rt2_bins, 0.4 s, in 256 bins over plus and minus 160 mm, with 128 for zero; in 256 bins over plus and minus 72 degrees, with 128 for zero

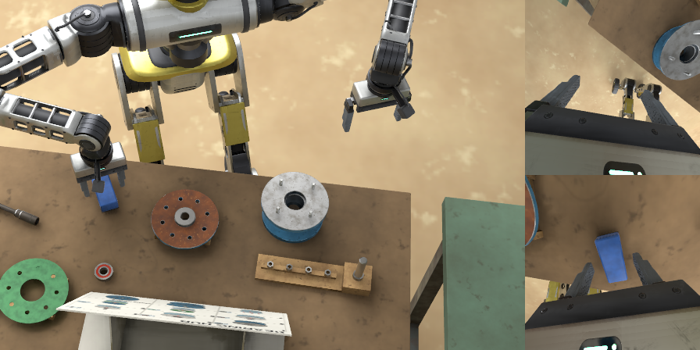R 311 -264 839, 0 0 -100, 8 -100 0, 70. L 390 327 999, 0 0 -100, 0 -100 0, 110. Base. Camera 1332 -287 2466, -50 20 -84, 28 96 6

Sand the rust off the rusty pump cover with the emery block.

0 128 128 118 128 128 128 93 128 128 128 128 128 128 0 128 128 128
